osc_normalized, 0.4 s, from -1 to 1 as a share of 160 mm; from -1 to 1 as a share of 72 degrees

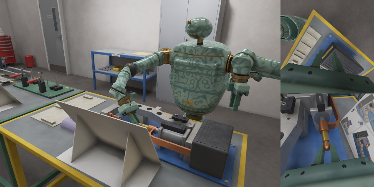R 636 -76 72, 6 71 -70, 98 9 18, 19. L 423 300 205, 0 0 -100, 87 50 0, 30. Base. Camera 1274 388 545, -76 -54 -36, -59 81 2

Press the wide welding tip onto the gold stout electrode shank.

[-0.005, 0.061, 0.001, 0.000, 0.000, 0.000, 1.00, 0.000, 0.000, 0.000, 0.000, 0.000, 0.000, 0.45, 0.000, -0.001, -0.001]
